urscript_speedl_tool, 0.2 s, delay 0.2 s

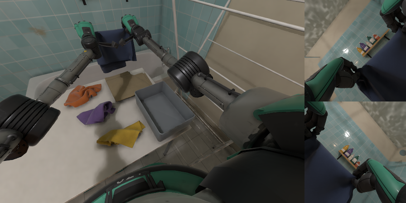R -159 236 746, -34 54 77, -39 -82 41, 0, tips 14 42 123, 21 54 126, 4 53 128, -13 47 122, -27 49 109. L -339 240 639, -48 56 68, 15 81 -56, 0, tips 26 -53 119, 23 -66 126, 6 -42 121, -12 -51 121, -28 -52 109. Base. Head -20 49. Camera 564, 2 79 62, 100 -2 0

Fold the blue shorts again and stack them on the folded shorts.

speedl(in_tool([0.000, 0.000, 0.000, 0.00, 0.00, 0.00]), a=5) # right
rq_move(255) # right
set_thumb([0.000, 0.000, 0.000]) # right
set_index([0.000, 0.000, 0.000]) # right
set_middle([0.000, 0.000, 0.000]) # right
set_ring([0.000, 0.000, 0.000]) # right
set_little([0.000, 0.000, 0.000]) # right
speedl(in_tool([0.000, 0.000, 0.000, 0.00, 0.00, 0.00]), a=5) # left
rq_move(255) # left
set_thumb([0.000, 0.000, 0.000]) # left
set_index([0.000, 0.000, 0.000]) # left
set_middle([0.000, 0.000, 0.000]) # left
set_ring([0.000, 0.000, 0.000]) # left
set_little([0.000, 0.000, 0.000]) # left
set_base([0.000, 0.000, 0.00])
set_head([0.00, 0.00])
